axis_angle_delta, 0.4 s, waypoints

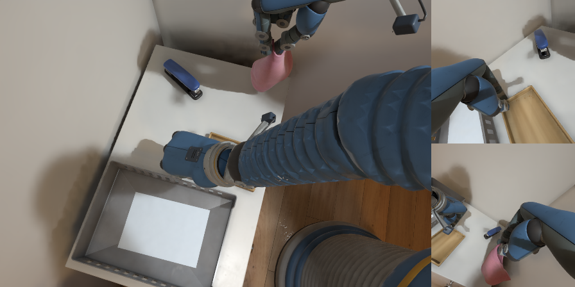R 753 121 292, 5 1 -100, 70 71 4, 0, tips 26 62 198, 36 84 201, 11 72 101, -19 69 90. L 665 361 33, -4 -4 -100, -77 -64 5, 0, tips 27 -62 199, 30 -88 201, 11 -72 102, -19 -69 90. Camera 469 417 817, 27 -15 -95, -49 -87 0

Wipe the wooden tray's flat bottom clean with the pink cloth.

right position: 0.2 0.0 0.0; rotation: -0.18 -0.98 0.03 0.6; thumb: 0.2 1.0 -0.3; index: -0.3 -1.3 -0.5; middle: 0.0 0.0 -0.1; ring: 0.0 0.0 -0.1
left position: 0.0 0.0 -0.1; rotation: 0.17 0.64 -0.74 0.1; gripper: 0.0; thumb: 0.0 -1.1 -0.3; index: 0.1 1.0 -0.3; middle: 0.0 0.0 0.0; ring: 0.0 0.1 0.0
